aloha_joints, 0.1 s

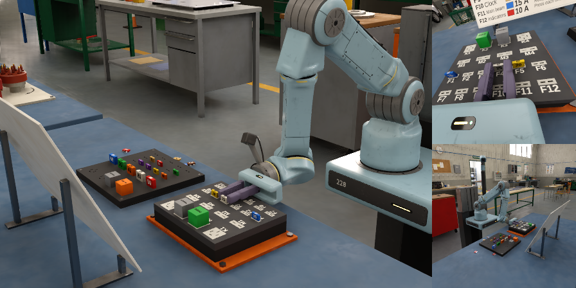R joints -7 50 -10 136 37 -112 -136, 592 -5 57, 100 1 -7, 1 -100 0, 18. Torso joints 509. Base. Camera 1204 792 537, -56 -75 -35, -80 60 -2
[-0.124, 0.871, -0.168, 2.377, 0.639, -1.959, -2.372, 0.25, 0.509, 0.000, 0.000, 0.000]

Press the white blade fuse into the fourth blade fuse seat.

[-0.125, 0.868, -0.169, 2.379, 0.639, -1.956, -2.373, 0.00, 0.509, 0.000, 0.000, 0.000]
